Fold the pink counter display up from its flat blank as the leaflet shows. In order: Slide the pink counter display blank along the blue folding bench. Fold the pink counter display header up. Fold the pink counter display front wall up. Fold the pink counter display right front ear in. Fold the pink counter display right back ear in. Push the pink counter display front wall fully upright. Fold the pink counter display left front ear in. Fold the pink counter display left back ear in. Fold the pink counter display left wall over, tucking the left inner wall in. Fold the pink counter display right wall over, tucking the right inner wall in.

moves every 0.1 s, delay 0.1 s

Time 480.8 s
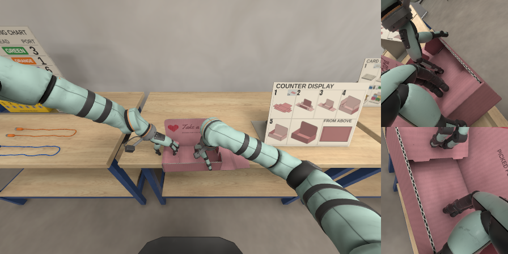C544 R510623326519593468453537580081t514486601i517584606m503587603e579593296 L471617331500600500400500493046t513489604i518431605m503431605e412519299 E500537

L500512501i500505500m500499500
L499512501500501500500t500496500i500499500
L500511501
L500512501t499496500
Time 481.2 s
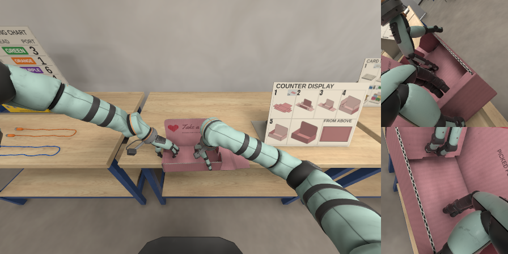C544 R510623326519593468453537580081t514486601i517584606m503587603e579593296 L471622331500600500400500495042t513485604i518432605m503430605e412524301 E500537

L499511501500501500500
Lt500497500
L499501500t500497500
L498499500t500497500
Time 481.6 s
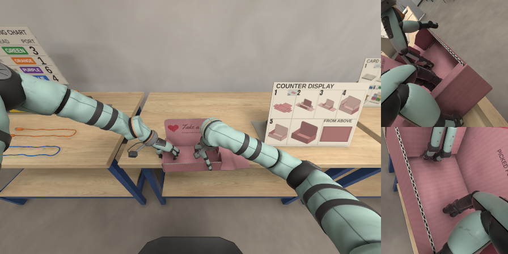C544 R510623326519593468453537580081t514486601i517584606m503587603e579593296 L471625331500600500400500496039t513482604i518431605m503430605e412526302 E500537

L498498501t500497500
L498498501t500497500i500501500
L498498500
L498498500t500497500i500501500
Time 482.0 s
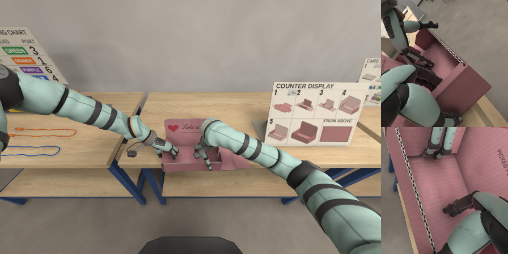C544 R509623326519593468453537580081t514486601i517584606m503587603e579593296 L470624331500600500400500496037t513479604i518430605m503429605e412526302 E500537

L497498500i500501500
Lt500497500i500501500
L498498501i500501500m500500501
L498498501t500498500i500501500
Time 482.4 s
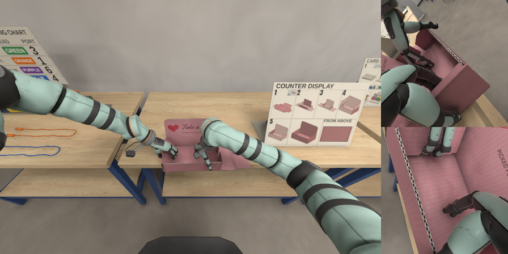C544 R509623326519593468453537580081t514486601i517584606m503587603e579593296 L469624331500600500400500496034t513475604i518429605m503428605e411525301 E500537

L497498500t500498500i500501500
Li500501500
L498498500t500498500i500501500m500501499
L498497501i500501500
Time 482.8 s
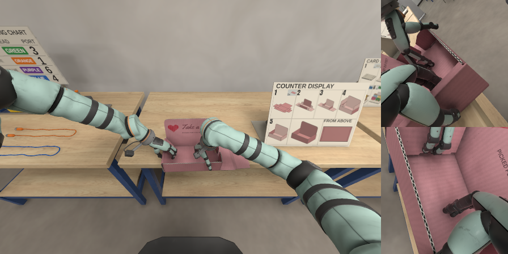C544 R509623326519593468453537580081t514486601i517584606m503587603e579593296 L468623331500600500400500496033t513474604i518428605m503427606e410525301 E500537

L498497501t500498500i500501500
L499497500m500501500
L499497500t499498500m500500501
Lt499498500
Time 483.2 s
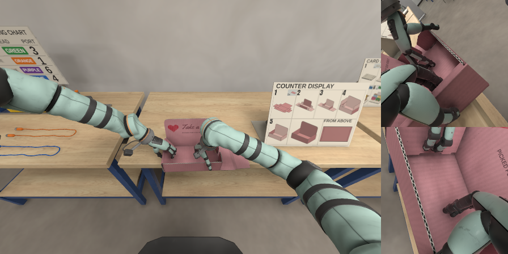C544 R509623326519593468453537580081t514486601i517584606m503587603e579593296 L468622331500600500400500496032t513472604i518428605m503427605e410524300 E500537

Li500501500
Lt500498500m500501499
Lt500498500
Lt500498500
L500498500t500498500
L499496500t500498500
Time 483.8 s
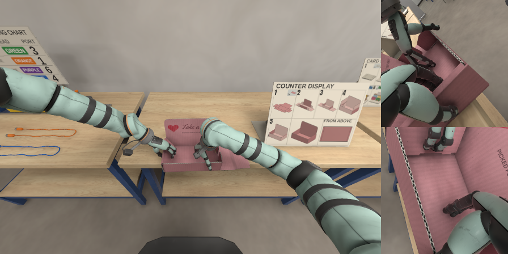C544 R510623326519593468453537580081t514486601i517584606m503587603e579593296 L468622331500600500400500496029t513469604i518427605m503427605e410524300 E500537

L499495500t500497500
L500495500
L500496501t500499500
Lt501488495i499511500m500505500
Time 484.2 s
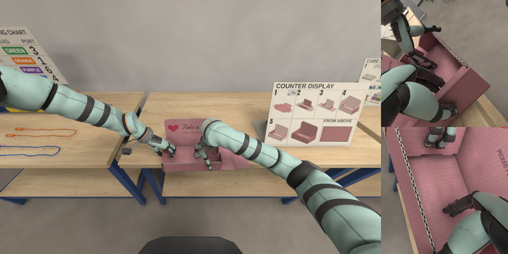C544 R510623326519593468453537580081t514486601i517584606m503587603e579593296 L468620331500600500400500496029t513468605i518427605m503427605e410522299 E500537

Lt503475487i499520498m500510499
Lt505467479i499527495m500514498
hold
Lt505469480i500518495m500509498
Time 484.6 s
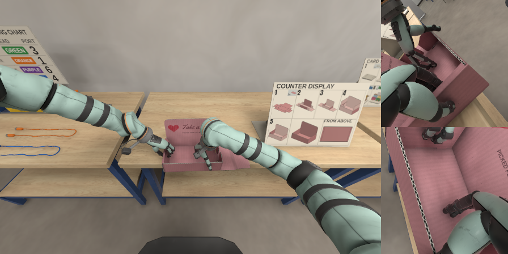C544 R510623326519593468453537580081t514485601i517583606m503587603e580593296 L467621331500600500400500495007t513459601i517441604m503439603e410522299 E500537

Lt504471482
Lt504471482
hold
R503505497i501506498
R503499497t499500499i501508497m501506500e498498501
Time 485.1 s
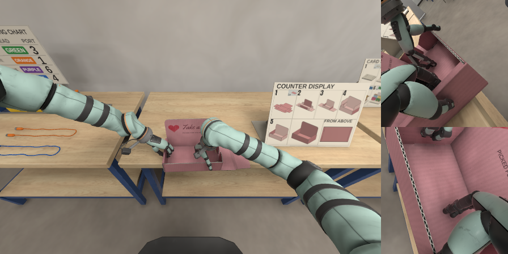C544 R510623326519593468454537580081t513485601i517583606m502587603e580593296 L467620331500600500400500495005t513458602i518442604m503441603e410522299 E500537

R503489495496498499500t500499499i501509496m501507499e499493504
R503479492497496499500t500499499i500508496m501507499 Lt504474482i499517494m500506498
R503470493499492499500 Lt503474484i499521493m501510498
R503463497499487500500 Lm501510497
